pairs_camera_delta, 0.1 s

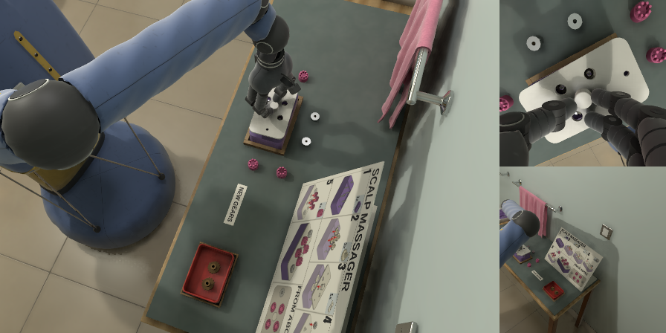R 55 -166 1144, 6 37 93, -76 62 -20, 12, tips 0 -19 177, 15 19 178, -15 13 177. Camera 1114, -5 -37 -93

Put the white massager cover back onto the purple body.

position x=+0 y=-1 z=+1 rotation rx=+0.0 ry=+0.3 rz=+0.1 grip=-12 thumb thumb_x=+0 thumb_y=+3 thumb_z=-1 index index_x=+0 index_y=-7 index_z=-2 middle middle_x=+0 middle_y=+1 middle_z=+0
